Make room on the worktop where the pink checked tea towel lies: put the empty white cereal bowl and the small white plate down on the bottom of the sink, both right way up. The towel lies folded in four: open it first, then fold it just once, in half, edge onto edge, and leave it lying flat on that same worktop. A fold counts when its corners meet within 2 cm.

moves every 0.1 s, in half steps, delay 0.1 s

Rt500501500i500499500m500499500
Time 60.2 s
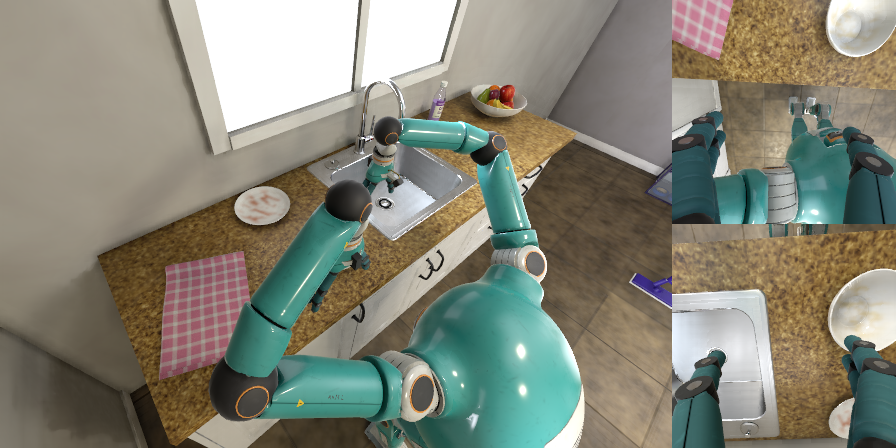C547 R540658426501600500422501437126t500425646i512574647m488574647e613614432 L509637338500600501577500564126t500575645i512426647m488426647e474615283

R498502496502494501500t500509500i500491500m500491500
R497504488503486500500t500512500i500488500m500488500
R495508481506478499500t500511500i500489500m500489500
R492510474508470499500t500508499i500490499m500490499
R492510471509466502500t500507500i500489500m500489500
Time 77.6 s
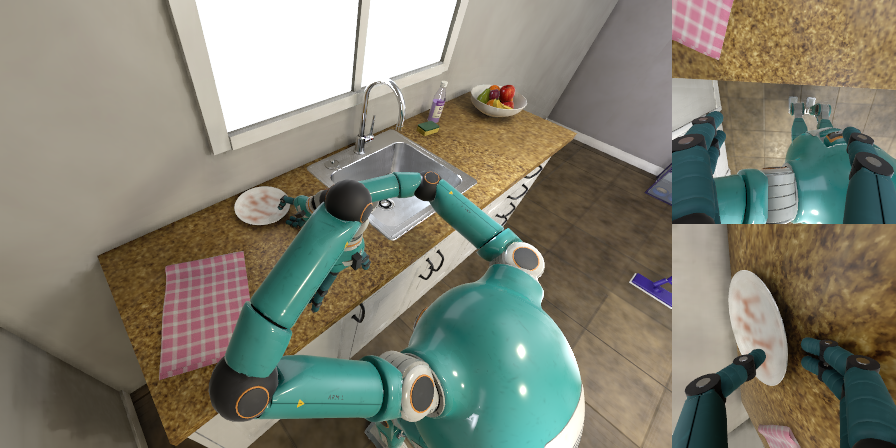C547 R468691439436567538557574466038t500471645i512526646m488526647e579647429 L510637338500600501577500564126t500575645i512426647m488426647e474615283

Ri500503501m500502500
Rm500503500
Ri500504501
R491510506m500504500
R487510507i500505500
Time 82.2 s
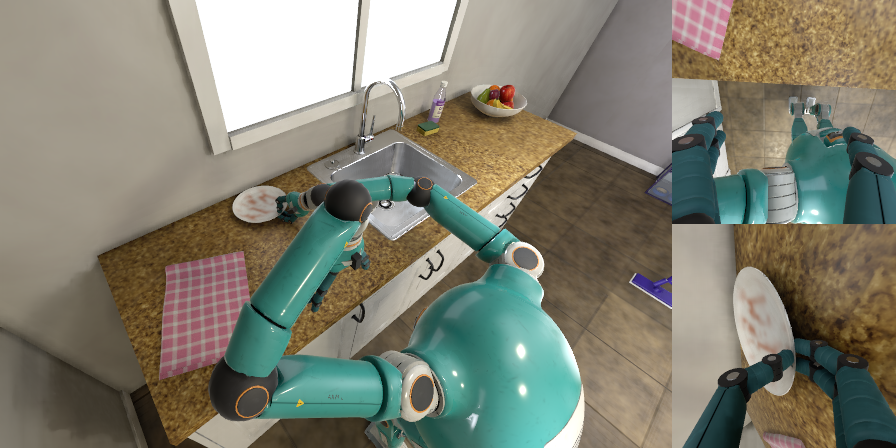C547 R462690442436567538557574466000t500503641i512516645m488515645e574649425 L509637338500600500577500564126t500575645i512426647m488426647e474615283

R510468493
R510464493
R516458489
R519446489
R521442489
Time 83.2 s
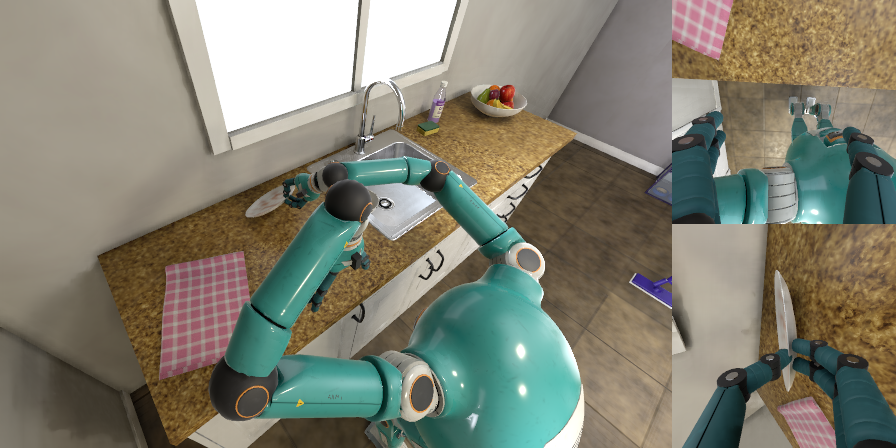C547 R471666437436567538558574465000t500500642i512516645m488515645e582635427 L509637338500600500577500564126t500575645i512426647m488426647e474615283

R508480496
R503492500t500522485
hold
hold
R519498505503510502500e512488504
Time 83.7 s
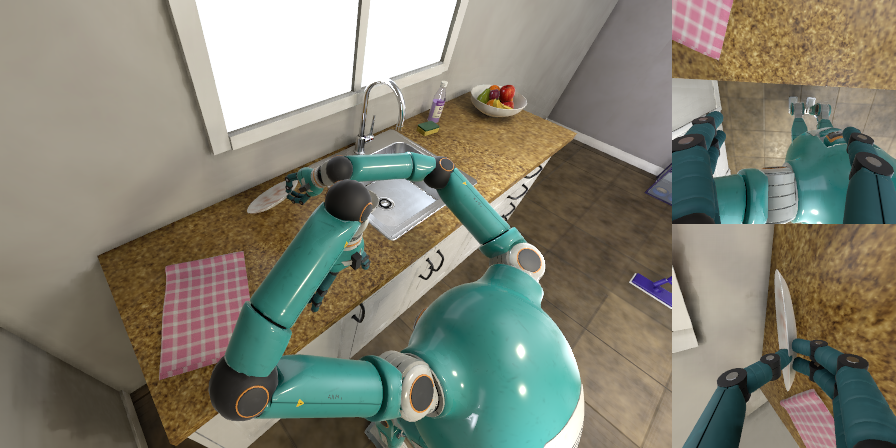C547 R473661436437567538558574465000t500500643i512516645m488516645e583632427 L509637338500600500577500564126t500575645i512426647m488426647e474615283

R540498510503520502500e524480508
R559498515502526501500e533478513
R569500518502532501500e535480514
R575498520502536501500e530480510
R574500519502536501500t500522483i500483493m500483493e531482509
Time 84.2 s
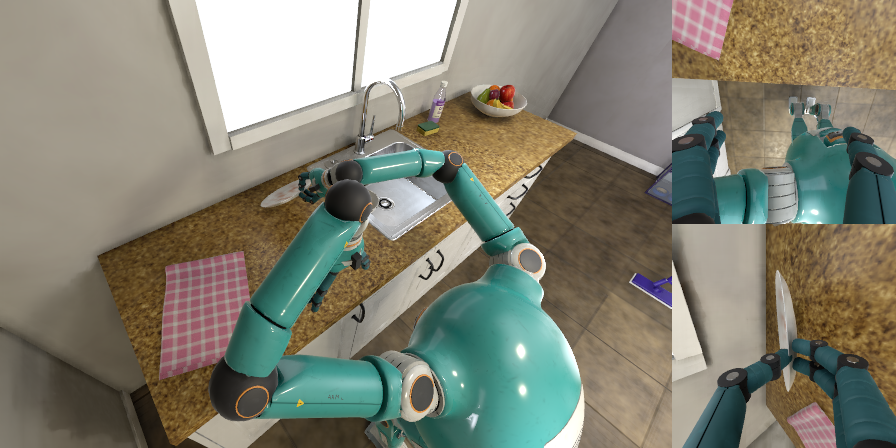C547 R485661439444566550549575456000t500500643i512516645m488516645e589628430 L509637338500600501577500564126t500575645i512426647m488426647e474615283

R573500520502536501500e528482506
R573498520502536501500
R575498520500536500500
R574498519500536500500
R573498520502536501500
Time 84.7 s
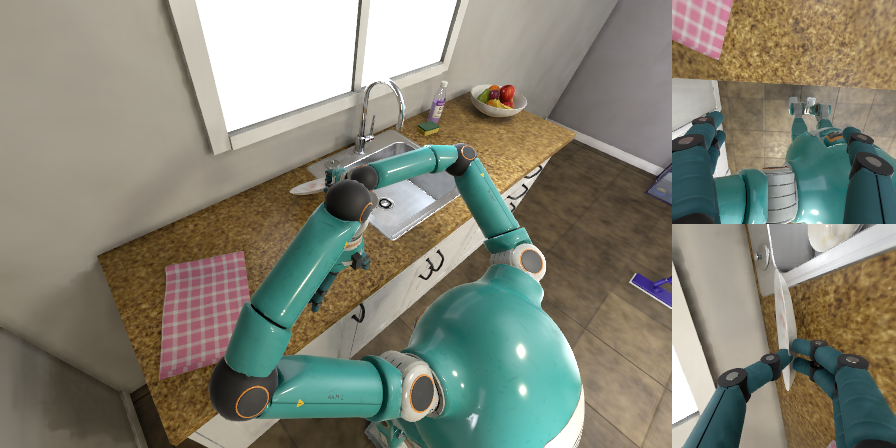C547 R508661446466566567529575441000t500501643i512516645m488516645e599623432 L509637338500600500577500564126t500575645i512426647m488426647e474615283

R573502523503536500500
R575504524503536500500
R575508527502536501500e525494507
R577512531500536500500e528496509
R579516535500536500500e530504513
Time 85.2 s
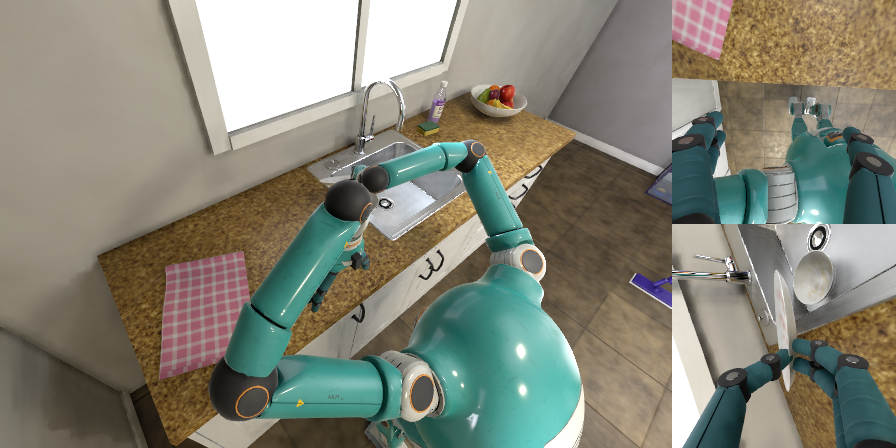C547 R527663453488565575510576436000t500501642i512516645m488516645e604622434 L509637338500600500577500564126t500575645i512426647m488426647e474615283

R580524541501536498500e532508514
R579532545501534498500e534498508
R576536548502532501500e538500509
R572540550502528501500t500523483i500483494m500484494e536514515
R568546552500526500500e534524518
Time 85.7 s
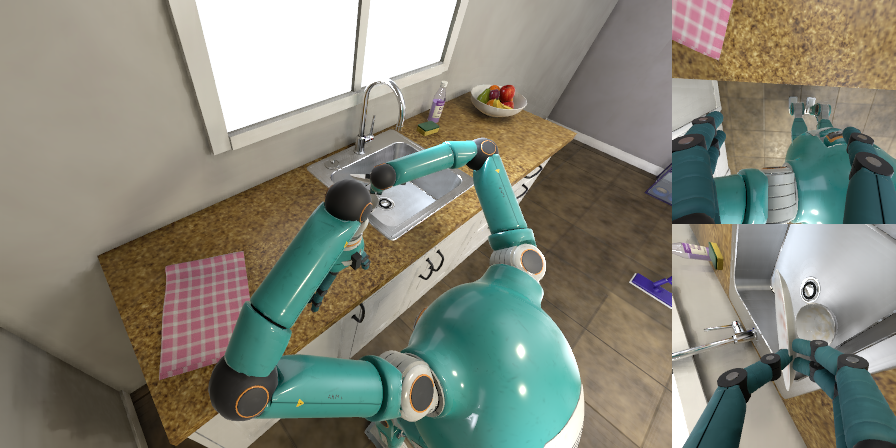C547 R550670465512565575488576436000t500501642i512516645m488516645e615623438 L509637338500600500577500564126t500575645i512426647m488426647e474615283

R563550556500524500500e531528519
R562552557500522500500e532528517
R562554557500522500500e531528516
R560554556500520500500e529530515
R559556555500520500500e526528512
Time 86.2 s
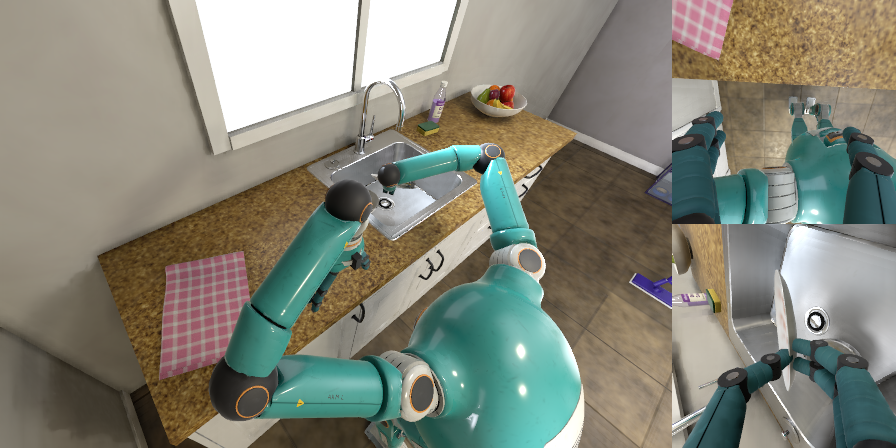C547 R570686482530566569472575440000t500501642i512516645m488516645e626632444 L509637338500600501577500564126t500575645i512426647m488426647e474615283

R559558555500520500500
R554558551500520500500
R544562541500516500500
R533566530500512500500
R519562517
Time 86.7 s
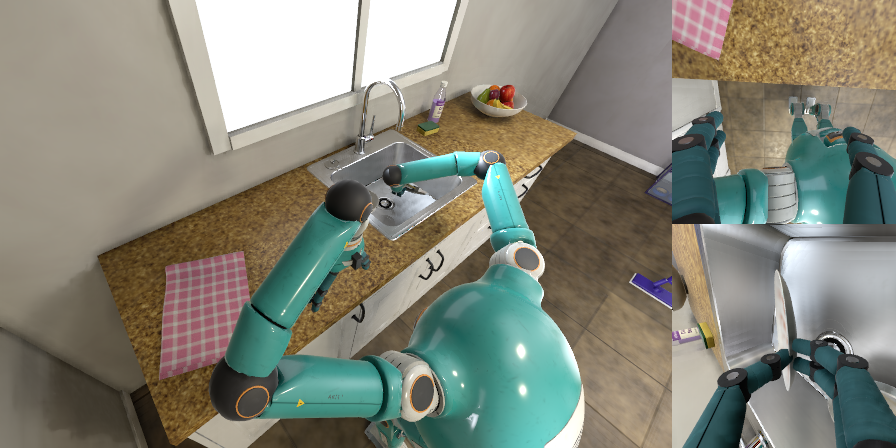C547 R583702494541567562462574444000t500501642i512516645m488516645e630639446 L509637338500600500577500564126t500575645i512426647m488426647e474615283

R508558506503504500500t500523482
R501556498
R498556496
R496558495
R496556492
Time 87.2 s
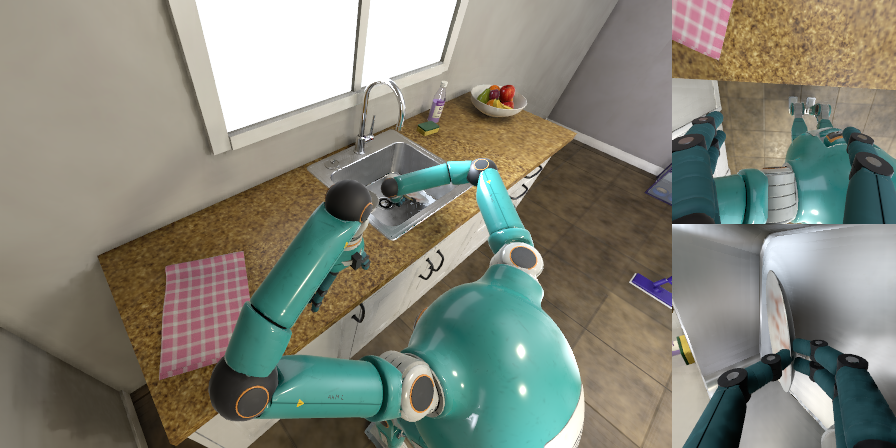C547 R586719496543567560460574446000t500502642i512516645m488516645e627648448 L509637338500600501577500564126t500575645i512426647m488426647e474615283

R496548495
R498540496
R498532496
R500526497
R498520499498500499500
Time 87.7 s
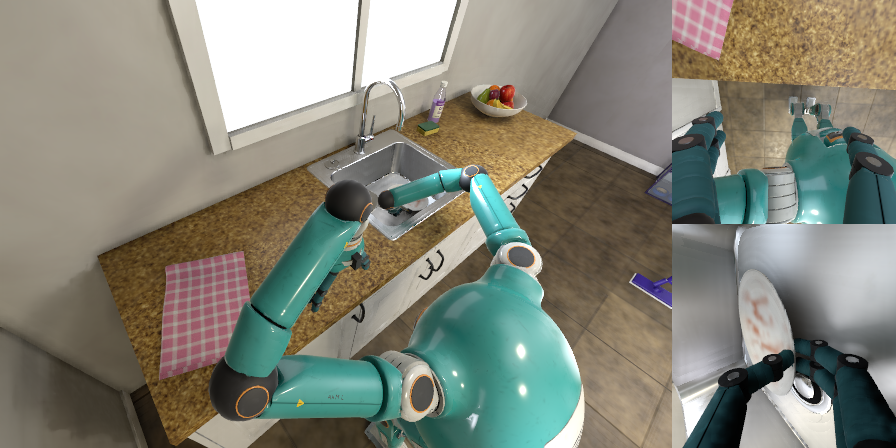C547 R585731495543567561460574446000t500504640i512516645m488516645e624655449 L509637338500600500577500564126t500575645i512426647m488426647e474615283

R498514499t500519486i500482493m500483494
R498508499
hold
hold
R500500497t500510493i500491497m500491497
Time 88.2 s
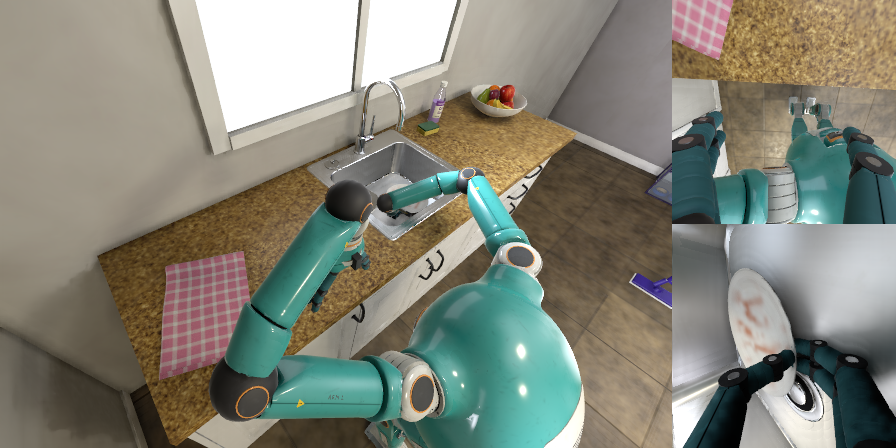C547 R585735495544567560461574446000t500504640i512516646m488516645e622657449 L509637338500600500577500564126t500575645i512426647m488426647e474615283

R498498496t500501500i500500501m500499500
R498496496t500499500i500502500m500502500
R496496495t500498500i500503500m500503500
R495496496t500497499i500503499m500503499
R497496498t500485502i500508500m500508500
R498496496t500473504i500517500m500516501
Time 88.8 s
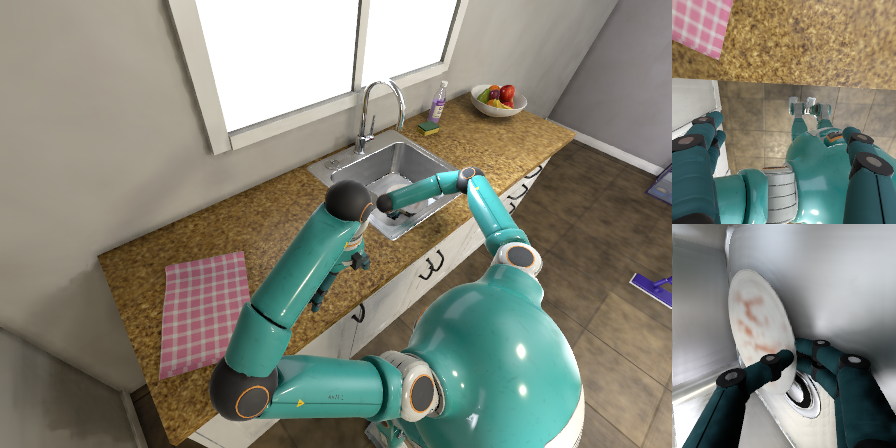C547 R584734494544567560461574446001t500501641i512520646m488519646e622656449 L509637338500600500577500564126t500575645i512426647m488426647e474615283

R498496496t500474504i500514500m500514501
R498498496t500482502i500511500
R498502496t500491501i500508500m500507500
Ri500507501m500506501
R498504499i500507501m500506501
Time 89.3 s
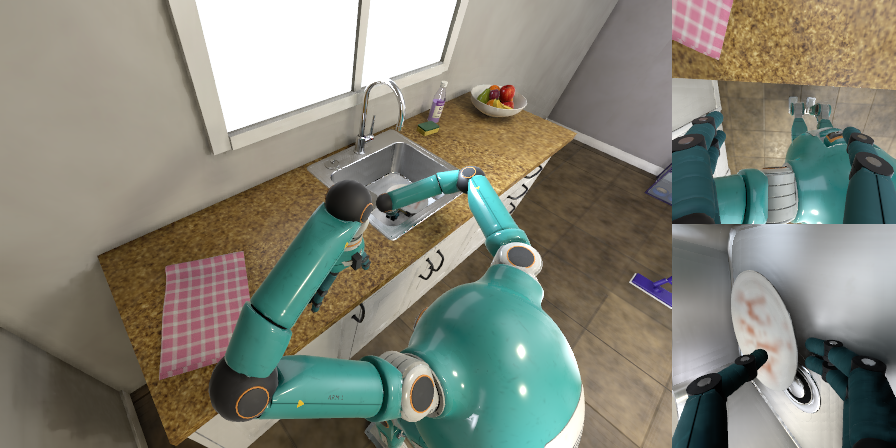C547 R584733493544567560461574446042t500472645i512531646m488532646e622656449 L509637338500600501577500564126t500575645i512426647m488426647e474615283

Ri500507501
Rt500499500m500506500
R498504496m500506500 L497502500t500496500i500504500m500504500
R491496488i500507501 L490508500500494500500t500488500i500512500m500512500
R483486477m500506500 L481516498500488500500t500488500i500512500m500512500
R477462467 L471524498500484500500t500490500i500511500m500511500
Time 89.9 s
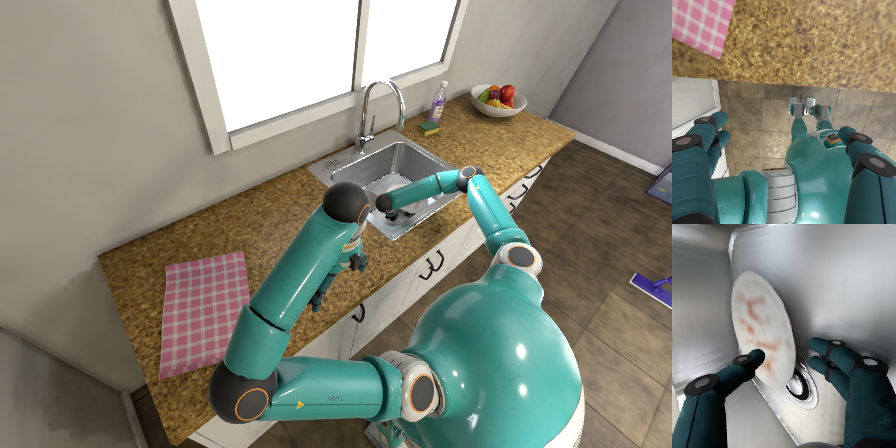C547 R583732491544567560461574446049t500470645i512536647m488536646e622655449 L508638338500600500575500566117t500568646i512434647m488434647e474616283

R475440463i500498500m500496500e494466495 L467530497500480500500t500493500i500511500m500511500
R480424464i500493499m500492500e496454492 L465532496500478500500t500494500i500511500m500511500
R483414467i500490499m500491500 L464530498500478500500t500494500i500511500m500511500e489526481
R483408467 L463530499500478500500t500494500i500511500m500511500
R483410467 L464532498500478500500t500493500i500511500m500511500
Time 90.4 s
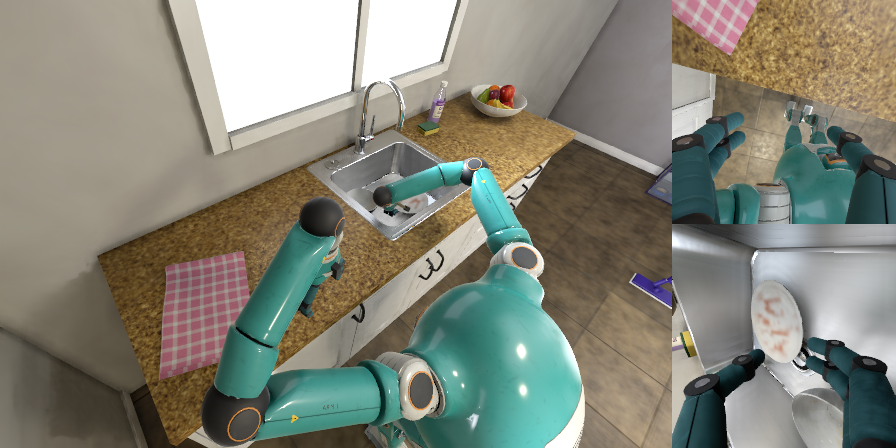C547 R577712481543567560461574446044t500470645i512532646m488531646e620646447 L499647337500600500561500580089t500556646i512450647m488450647e471622277

R481408465e492438481 L464532498502478501500t500492500i500511500m500511500
R479410461499504502500e480418470 L462532496500478500500t500491500i500512500m500512500
R475416453497510508500e480416464 L462530496500478500500t500491500i500512500m500512500
R473424447493516512500e482436468 L464530498500478500500t500491500i500512500m500512500
R471442445491520516500e486468482 L464532498500480500500t500492500i500507500m500507500
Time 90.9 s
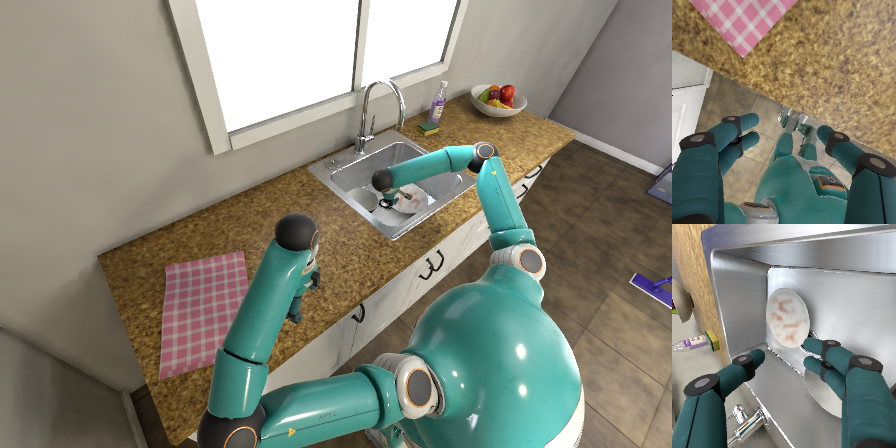C547 R571688470543570557455572447042t500470645i512529646m488529646e618628441 L488655336500600500542499591061t500545646i512466647m488466647e470628272

R473456447490524520500e489488491 L464532498499478502500t500489500i500506500m500506500
R473470449489526521500 L464530498500478503500t500488500i500504500m500504500
R475480453489526521500 L464532498502478501500t500488500
R477486455489524521500 L464532498500478500500t500493498i500508498m500508498
R478490456489524521500 L464532498500478500500t500496500i500501500m500501500
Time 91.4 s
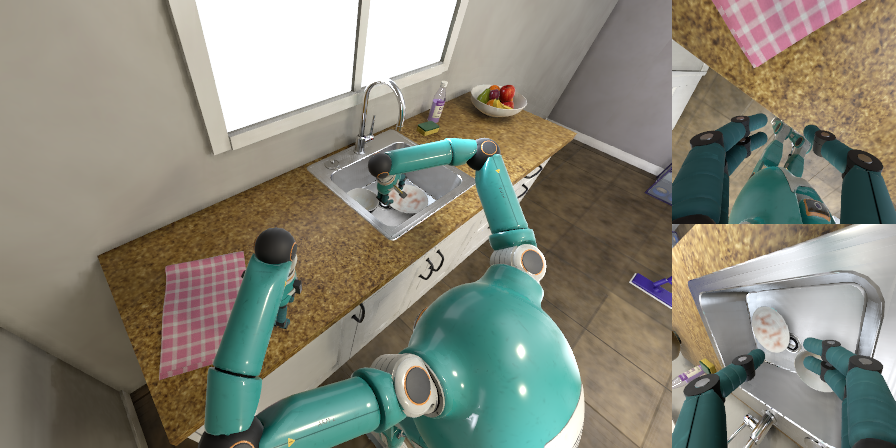C547 R564679455539583540431555453042t500470645i512529646m488529646e615623438 L478664335500600500522500597037t500529646i512474647m488474647e470633267

R479494459489526521500 L464530498500478500500t500498500
R479494459489526521500 L464530498500478500500
R480494457489524521500 L463532499502480501500
R480494457489524521500 L464532498502480501500
R480494457489526521500e507492498 L464530498500478500500
